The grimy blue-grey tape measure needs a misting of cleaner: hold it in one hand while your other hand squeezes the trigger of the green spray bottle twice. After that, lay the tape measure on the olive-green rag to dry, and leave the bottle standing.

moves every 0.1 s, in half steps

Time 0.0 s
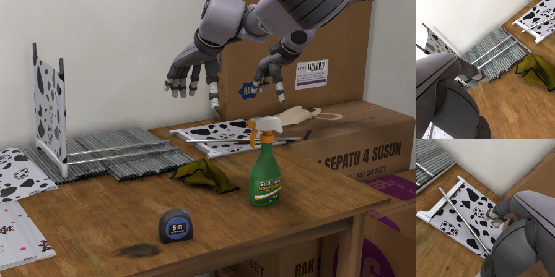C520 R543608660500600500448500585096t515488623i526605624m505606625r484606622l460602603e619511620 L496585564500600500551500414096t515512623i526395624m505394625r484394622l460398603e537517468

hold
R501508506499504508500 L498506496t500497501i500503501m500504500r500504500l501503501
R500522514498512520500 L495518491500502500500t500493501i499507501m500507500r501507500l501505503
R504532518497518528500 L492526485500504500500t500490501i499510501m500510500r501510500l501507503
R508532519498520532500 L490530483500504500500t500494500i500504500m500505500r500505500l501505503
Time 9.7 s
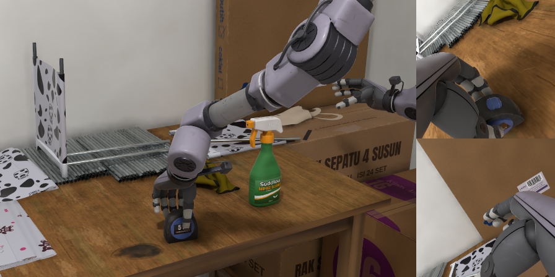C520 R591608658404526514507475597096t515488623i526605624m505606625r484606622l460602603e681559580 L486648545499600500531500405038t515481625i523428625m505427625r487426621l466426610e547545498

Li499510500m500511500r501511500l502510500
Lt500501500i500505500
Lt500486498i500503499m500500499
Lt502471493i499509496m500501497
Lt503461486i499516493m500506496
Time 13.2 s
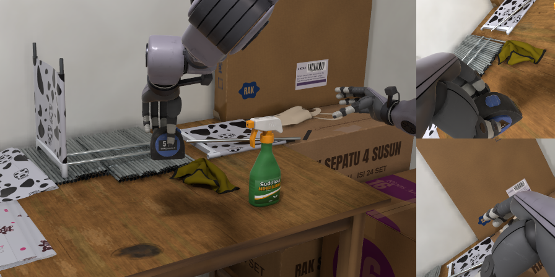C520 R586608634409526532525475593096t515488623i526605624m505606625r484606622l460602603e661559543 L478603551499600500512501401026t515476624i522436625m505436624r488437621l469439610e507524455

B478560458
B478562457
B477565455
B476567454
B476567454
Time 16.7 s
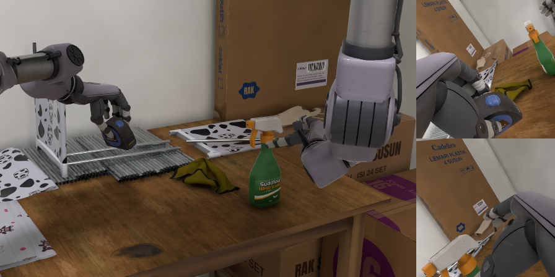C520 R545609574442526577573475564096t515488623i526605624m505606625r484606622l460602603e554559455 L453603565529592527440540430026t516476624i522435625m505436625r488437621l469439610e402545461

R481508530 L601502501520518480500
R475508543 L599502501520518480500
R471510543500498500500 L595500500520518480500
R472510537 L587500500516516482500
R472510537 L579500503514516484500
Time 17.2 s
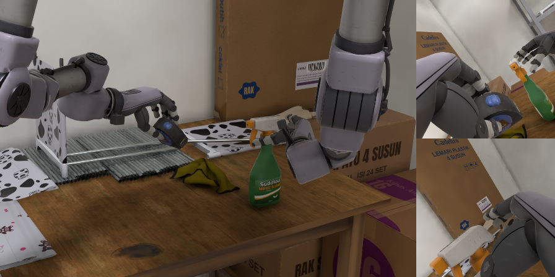C520 R538611585441526577572475564096t515488623i526605624m505606625r484606622l460602603e553558468 L479603566548579537439561449026t516476624i522436625m505436625r488437621l469439610e420554463

R477510533 L565500503513514487500
R481510526 L555500502511512487500
R482510522 L546502501509510489500
R486506518 L534504500507506493500
R493502511 L518500500504504496500
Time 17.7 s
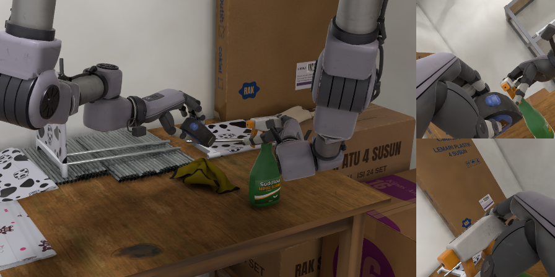C520 R533613591441526577572475564096t515488623i526606624m505606625r484606622l460602603e553554481 L493603567558571540441571461026t516476624i522436625m505436625r488437621l469439610e430557467

L506500497
Lt503461485m500510496
hold
Rt500501500m500498500r500498500l500499501
Rt500505501m500495500r500495500l501496502
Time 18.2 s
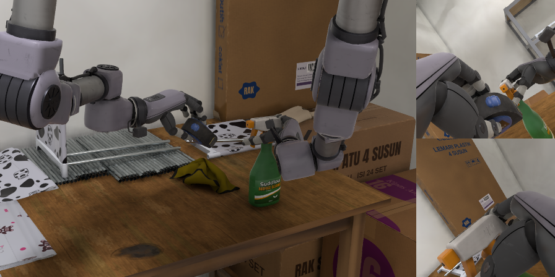C520 R533613591441526576572475564096t515489623i526606624m505605625r484605622l460601604e554554482 L493603567559570539441571461026t515477624i522436625m505436625r488437621l469439610e430557468

Rt500508501m500492500r501492500l501494503
Rt500510501m500490500r501491500l501493503
Rt500510500m500490500r501490500l501494503
Rt499500500m500489500r501490500l501494502
Rt500508501i500495502m500499500r500501500l500500501
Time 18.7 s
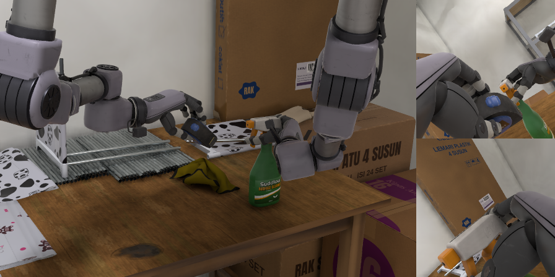C520 R533613591441526576572475564088t515496624i526606624m505593625r485590622l463591608e554554482 L493603567559570539441571461026t515477624i522436625m505436625r488437621l469439610e430557468

Rt500526501i499486504m500496500
Rt502544497i499479505m500492500
Rt502545494i499478503m500488499
Rt505540493i499478503m500486499r500499500
Rt506538492i499481502m500485498r500497500l500499500
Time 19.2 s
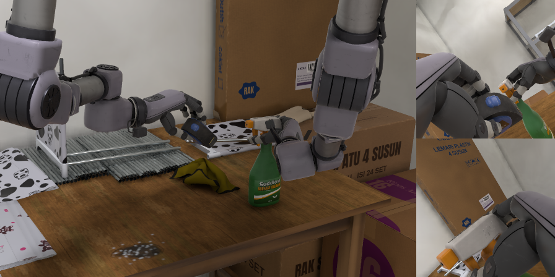C520 R533613591441526576572475564069t513509625i525596627m505591625r485594622l462592608e554554482 L493603567559571539441571461026t515477624i522436625m505436625r488437621l469439610e430557468

Ri499481502
Ri499481502r500498500 L500498502502500500500
hold
hold
Rt505529496i499487502m500489499l499502499
Rt502510500i500496501m500496500l500501500
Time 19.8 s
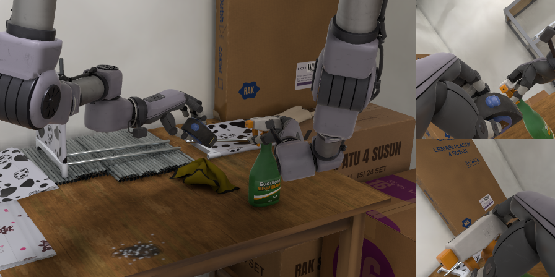C520 R533613591441526577572474564069t513509625i525596627m505591625r485592622l463587610e554553482 L493603567559570540441571462026t515477624i522436625m505436625r488437621l469439610e430557468

Rt500499500i500500501m500501500l500501500 Lt505461484i498522491
Ri500499500r500501500
Rt499504500i500498501r500502500l500502499
Rt498507501i500497501m500501500
Rt498506501i500499500m500503500r500504500l499504499
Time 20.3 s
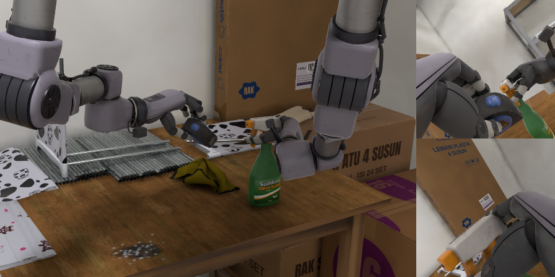C520 R533613591441526576572475564083t516499625i525600626m505593625r485593622l464587610e554554482 L493603567559570540441571462026t515477624i522436625m505436625r488437621l469439610e430557468

Rt497500501i500501500m500508500r499507500l498508497
Rt498495500i500502499m500510500r499507500l498510496
Rt498496500i500504499m500506500
Rt498498500i500505499m500501500l499506497
Rt499501500i500502499m500500499r500499500
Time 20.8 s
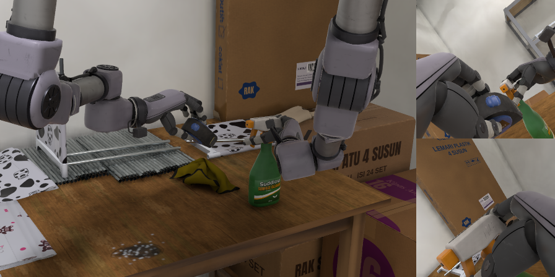C520 R533613591441526576572475564096t514492624i526605625m505602625r484601622l462595607e554554482 L493603567559570540441571462026t515477624i522436625m505436625r488437621l469439610e430557468

Rt501506502i500497501m500499500r500500499
Rt501501500r500501500
Rr500501500
Ri500497501
Rt501501500i500497500
hold
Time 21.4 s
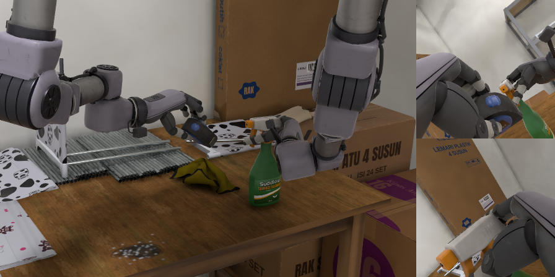C520 R533613591441526576572475564095t515491624i526602626m505601625r484602622l462595607e554554482 L493603567559570540441571462026t515477624i522436625m505436625r488437621l469439610e430557468

hold
Rt501501500i500501500
Rt500499499
Rt500497498
hold
Rt499500500
Rt500502502
hold
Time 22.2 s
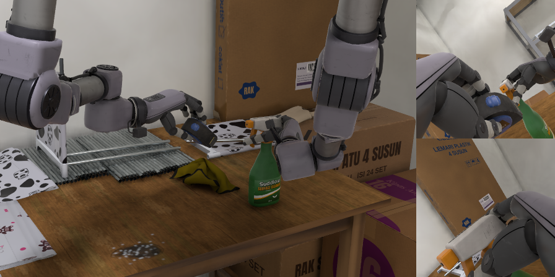C520 R533613591441526576572475564096t515489622i525601626m505601625r484602622l462595607e554554482 L493603567559570540441571462026t515477624i522436625m505436625r488437621l469439610e430557468

Rt500502502
hold
Rt500503500
Rt500501500
hold
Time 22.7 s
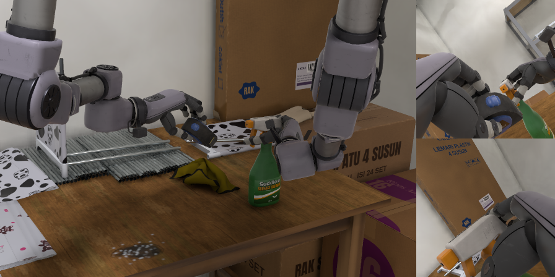C520 R533613591441526576572475564093t515493624i525601626m505601625r484602622l462596606e554554482 L493603567559570540441571462026t515477624i522436625m505436625r488437621l469439610e430557468

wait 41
Rt500503500i500498500m500498500r500498500l501497501
Rt500507500i500495500m500495500r501494500l501494503
Rt500509500i499492500m500492500r501491500l502492502
Rt499500500i499491500m500490500r501490500
Rt500498500i500502500m500489500r501490500l501495500
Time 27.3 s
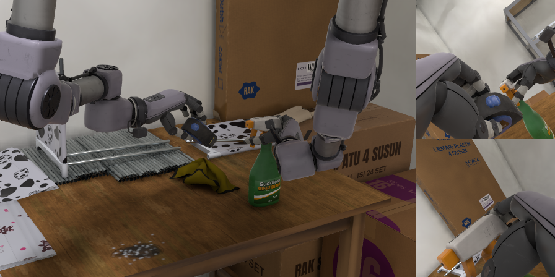C520 R533613591441526576572475564082t515495624i525593625m505592625r485590622l464586609e554554482 L493603567559570540441571462026t515477624i522436625m505436625r488437621l469439610e430557468

Rt500505501i500501500m500501500r500496500l500499501
Rt501526501i499491501m500500499l499504500
Rt502542497i499480500m500494499
Rt502548493i498475500m500487499r500501500
Rt504540493i498475499m500486499
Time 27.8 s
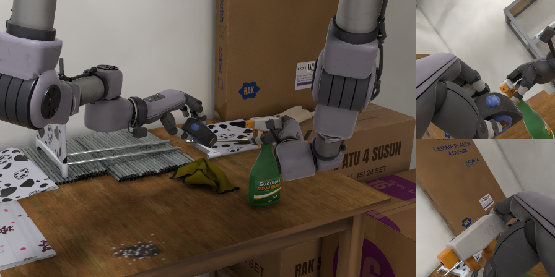C520 R533613591441526576572475564066t513510625i525592625m505590625r486588622l463589609e554554482 L493603567559570540441571462026t515477624i522436625m505436625r488437621l469439610e430557468

Rt506537492i498473498m500484498r500498500
Rt503518498i499487500m500493499r500499500l500499500 L491504511494496505500
Rt500501500i500502500m500502500r500501500l500499500 L477514529487490511500
Rt500501500m500504500l500501500 L466520542484486516500
Rt499503500i500502500r500502500 L461524551482484518500
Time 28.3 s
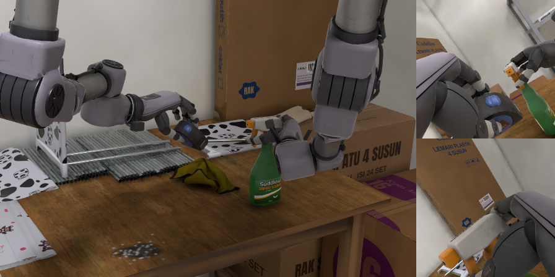C520 R533613591441526576572475564076t515502624i525594625m505592625r486588622l463588609e554554482 L488606572552577537439564452026t515477624i522436625m505436625r488437621l469439610e431558470

Rt498505500i500499501m500501500r500502500l500502500 L462526553480484520500
Rt498505500i500500501m500501500r500502500l500502499 L464526552480484520500
Rt497501500i500502501m500504500r499506500l499505498 L464526552480484520500
Rt498494501i500505501m500508501r499509500l498507497 L464528552480484520500
R507498491t498490499i501507499m500512500r499510500 L462526555480482522500
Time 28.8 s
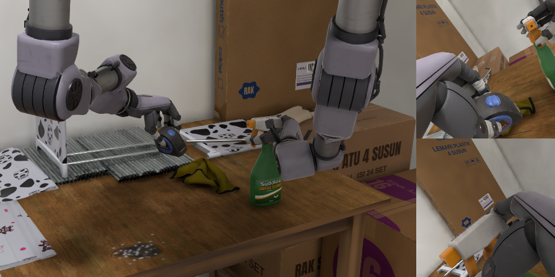C520 R533613591441526576572475564090t514496625i526603625m505600625r485597622l462592608e554554482 L476615587530592525438539432026t515477624i522436625m505436625r488437621l469439610e435559482

R516494478t500487497i501506498r499508500l498507497 L462526557480482522500
R526490461t501489496m500504500r499507500 L462526557480484522500
R535482450t501495499l498507497 L462524555480484520500
R540480445t501500501i500503499l499505497 L463522550480484520500
R542482445 L465524548482484520500
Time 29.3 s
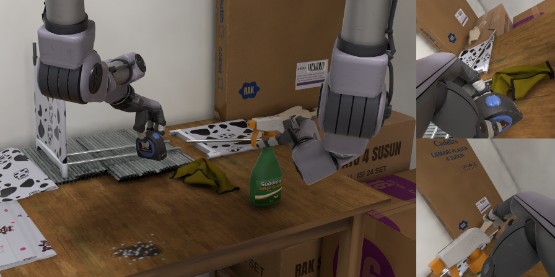C520 R542609579441526576572475565096t515486622i526604625m505607625r484606622l461599605e553559463 L464623601510599509445514418026t515477624i522436625m505436625r488437621l469439610e441556499

R539482449t501502501 L469522546484486518500
R533484456 L472520539486488516500
R521490474i500501500 L481512526491492513500
R509496489 L491504511
hold
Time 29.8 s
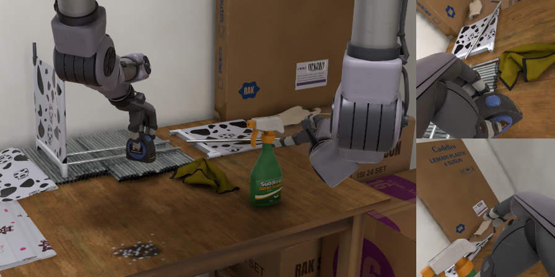C520 R548607571441526576572475564096t515488623i526605624m505607625r484606622l461599605e556560451 L459627608500600501451501413026t515477624i522436625m505436625r488437621l469439610e445552511

hold
hold
hold
hold
hold
